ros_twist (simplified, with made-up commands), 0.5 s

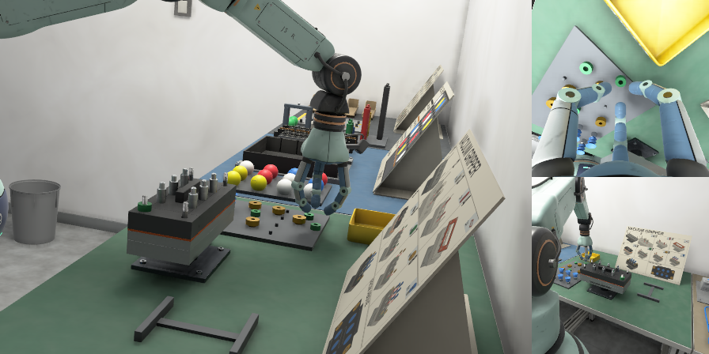R 610 184 58, -2 0 -100, 7 -100 0, 30, tips 0 -23 146, 20 12 146, -20 12 146. Base. Camera 529 -1017 401, -2 97 -24, 99 4 10

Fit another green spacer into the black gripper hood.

twist: {linear: {x: 0.002, y: 0.004, z: -0.028}, angular: {x: 0.00, y: 0.00, z: 0.00}}
gripper: {position: 0.031}
thumb: {thumb_x: 0.000, thumb_y: 0.000, thumb_z: 0.000}
index: {index_x: 0.000, index_y: 0.000, index_z: 0.000}
middle: {middle_x: 0.000, middle_y: 0.000, middle_z: 0.000}
cmd_vel: {linear: {x: 0.000, y: 0.000}, angular: {z: 0.000}}
